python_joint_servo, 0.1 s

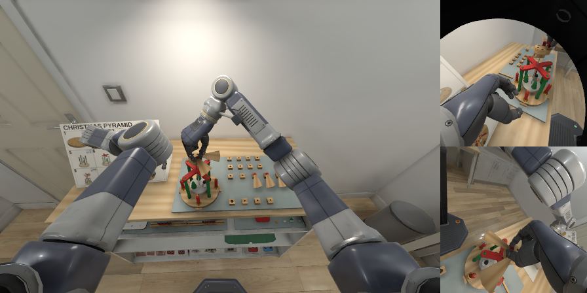R joints -4 80 -45 55 92 -104 -64, 471 84 253, -2 4 -100, -56 83 5, 0, tips 16 37 123, 16 57 125, 7 45 63, -10 43 56, -22 41 51. L joints -3 92 108 64 -69 -115 -87, 497 256 152, -43 -44 -79, -72 70 0, 28, tips 15 -25 125, 24 -69 125, 7 -68 126, -10 -40 66, -22 -39 60. Torso joints 633. Base. Camera 119 2 621, 74 0 -67, 1 -100 0
right.servo_j([-0.063, 1.391, -0.789, 0.963, 1.608, -1.819, -1.123])
right.gripper.move(0.000)
right.move_thumb(0.016, 0.037, 0.123)
right.move_index(0.016, 0.057, 0.125)
right.move_middle(0.007, 0.045, 0.063)
right.move_ring(-0.010, 0.043, 0.056)
right.move_little(-0.022, 0.041, 0.051)
left.servo_j([-0.049, 1.607, 1.890, 1.113, -1.197, -2.014, -1.525])
left.gripper.move(0.028)
left.move_thumb(0.015, -0.025, 0.125)
left.move_index(0.024, -0.069, 0.125)
left.move_middle(0.007, -0.068, 0.126)
left.move_ring(-0.010, -0.040, 0.066)
left.move_little(-0.022, -0.039, 0.060)
torso.move(0.633)
base.move(0.000, 0.000, 0.000)

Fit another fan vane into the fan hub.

right.servo_j([-0.064, 1.393, -0.788, 0.964, 1.609, -1.821, -1.120])
right.move_thumb(0.016, 0.036, 0.123)
right.move_index(0.017, 0.058, 0.125)
right.move_ring(-0.011, 0.043, 0.056)
right.move_little(-0.021, 0.041, 0.052)
left.move_little(-0.021, -0.039, 0.059)
